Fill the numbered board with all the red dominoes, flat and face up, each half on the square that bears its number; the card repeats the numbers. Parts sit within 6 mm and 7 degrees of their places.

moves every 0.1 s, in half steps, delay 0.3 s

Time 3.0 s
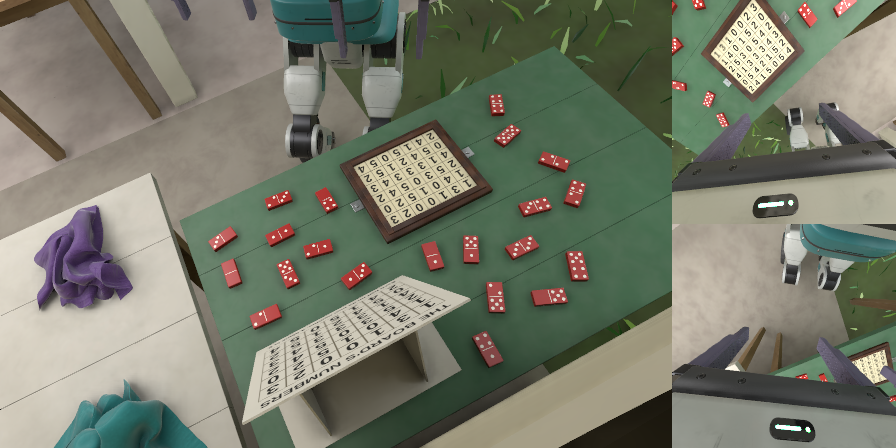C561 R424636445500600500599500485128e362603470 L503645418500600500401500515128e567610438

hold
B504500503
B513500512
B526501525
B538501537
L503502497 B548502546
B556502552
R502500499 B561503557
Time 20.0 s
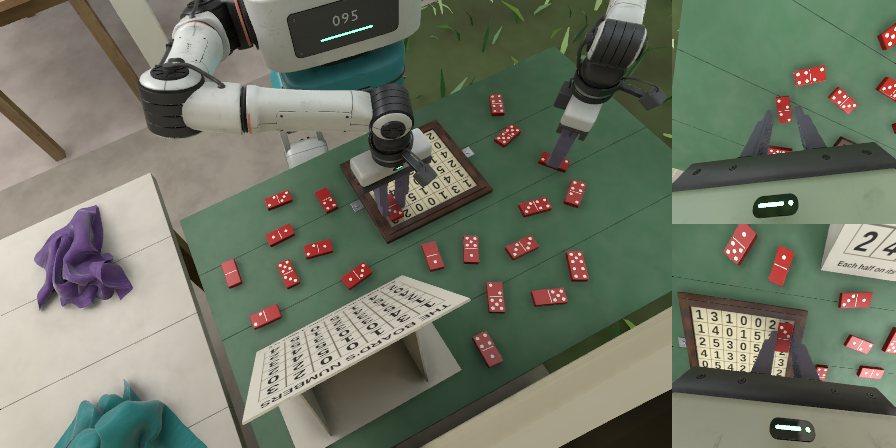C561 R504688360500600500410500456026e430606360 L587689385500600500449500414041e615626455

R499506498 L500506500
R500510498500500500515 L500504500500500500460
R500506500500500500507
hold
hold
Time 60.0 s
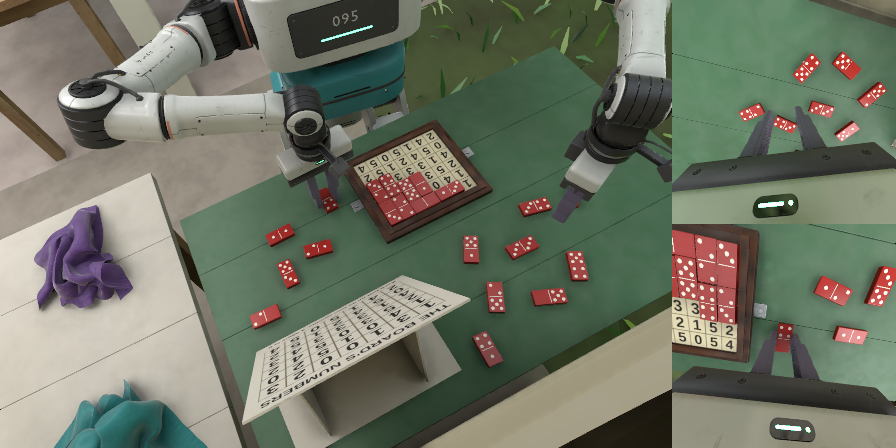C561 R471694370500600500411500454026e398611363 L581680351500600500433500426041e602618423

R520446501500486500500
R548446506500464502500
R578454509500442502500e582474488
R608470513500420500500e609486484
R627488513500408498500e625506486
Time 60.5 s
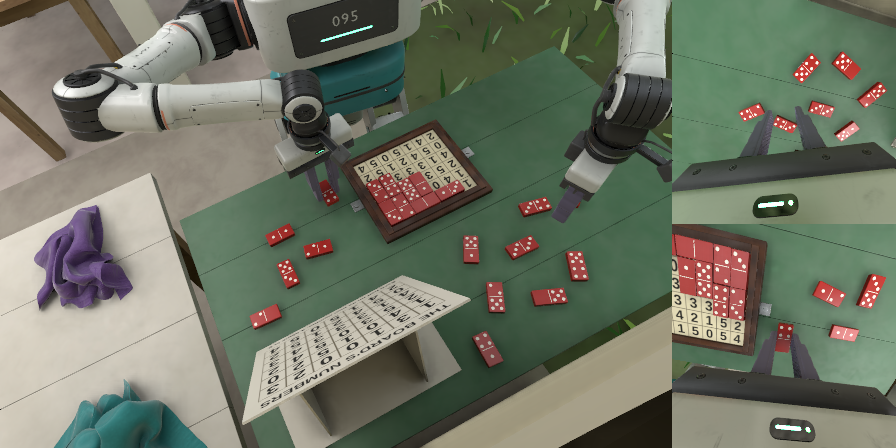C561 R473685371500600500414500449026e398607364 L581680351500600500433500426041e602618423

R632506515500402498500e632522492
R632516515500400498500e630530502
R629520514499404498500
R618522513499412498500
R590518510501434496500
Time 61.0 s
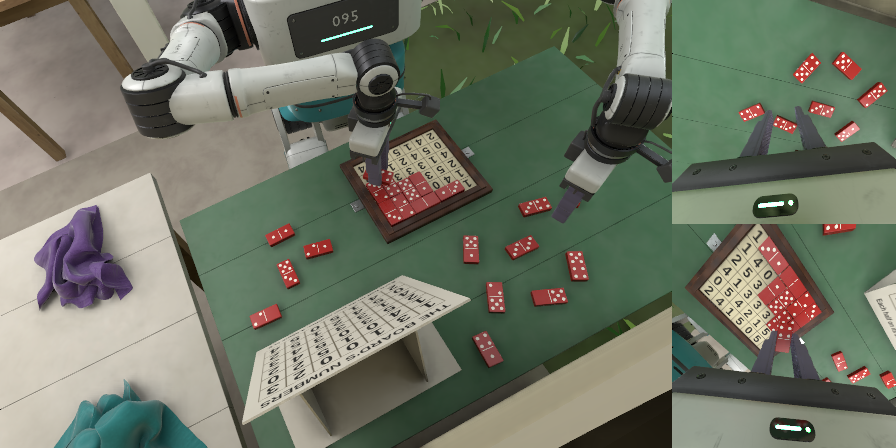C561 R502679374499600500472500404026e429606360 L581680351500600500433500426041e602618423

R559514504499458496500
R529510499499478498500
R511506499
hold
hold
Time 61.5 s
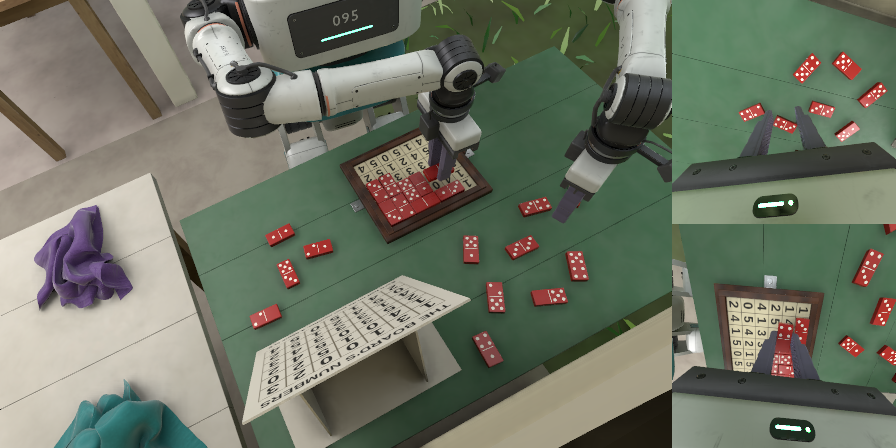C561 R529683377499600500540501409026e455614365 L581680351500600500433500426041e602618423

hold
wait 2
R500508500
R500516500
R500520502
R500518500
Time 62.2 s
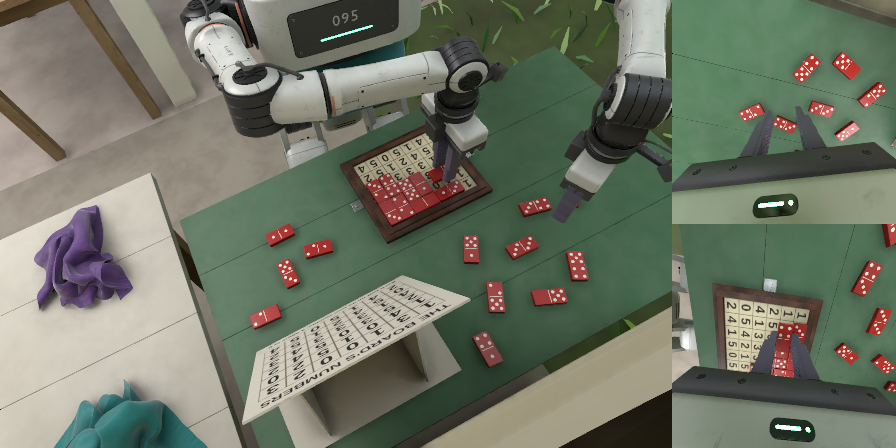C561 R530684377500600500543500410026e456614366 L581680351500600500433500426041e602618423

R499514498
R499508498
R499504496
R499504496
R499504496
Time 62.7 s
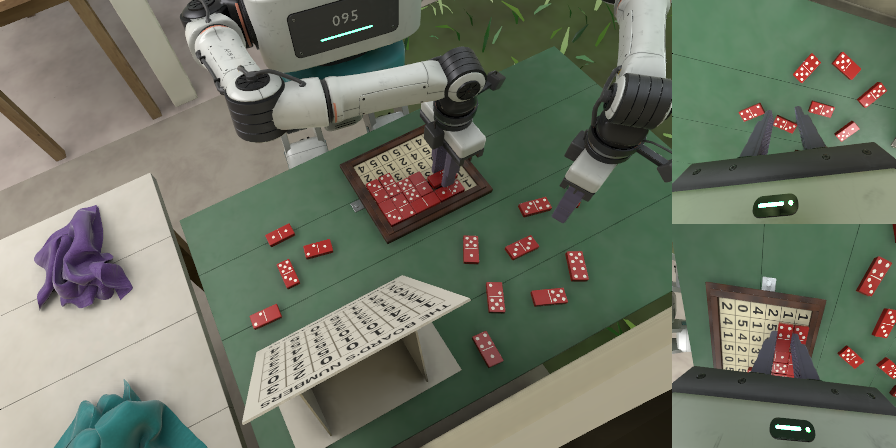C561 R530689377500600500543500410026e457617365 L581680351500600500433500426041e602618423

R499502498500498500514
R500500500500498500507
hold
R500500500
hold
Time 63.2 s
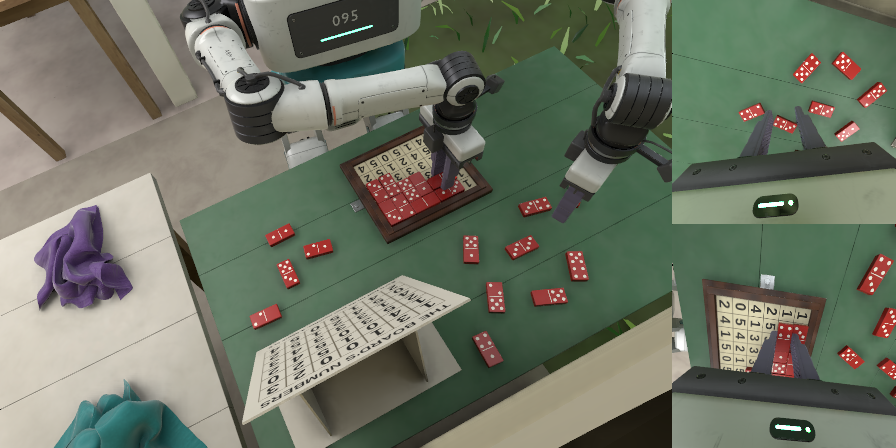C561 R530690376500600500544500410026e456617365 L581680351500600500433500426041e602618423

hold
R500498500
R500490500 L494500492500506498500
R498482500 L482498481499514498500
R493470496 L459498457493530494500
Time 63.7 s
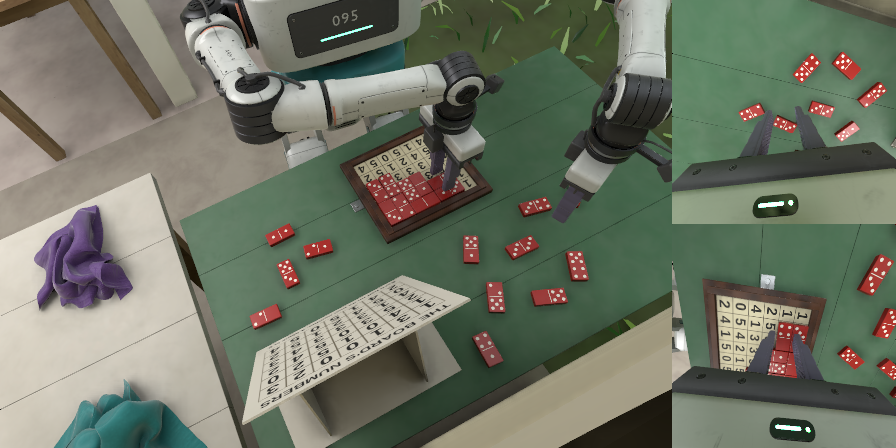C561 R530690376500600500544500410033e456617365 L581680351500600500433500426041e602618423

R484462492500500500536 L437500431489548493500
R459460475 L418504409485562492500
R430466458 L406510398484570492500
R407476444500502500500 L404514397483570494500
R390488435 L413516404483566496500
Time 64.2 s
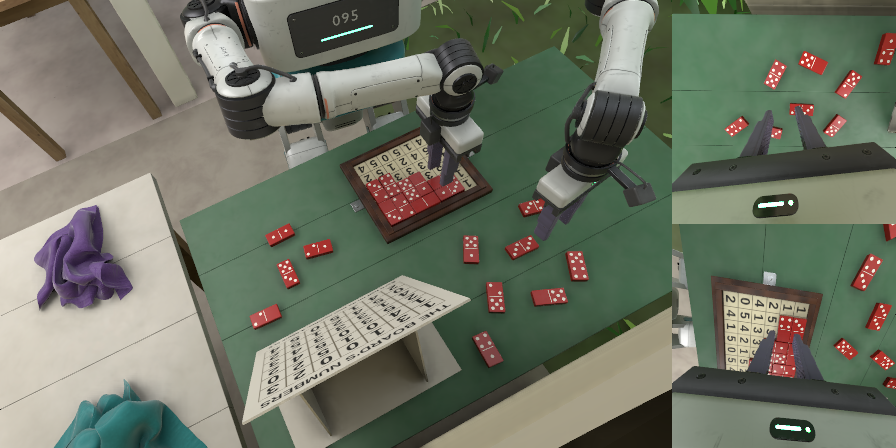C561 R527682375500600500544500410033e454614364 L570680339503600494415500448041e596618415

R385496432 L434514426484550498500
R383500431 L456512452488532499500
R383502431e390506501 L479508476494516500500
R383506431e392508510
R385510432500502500500e399516516 L500500498e501492502
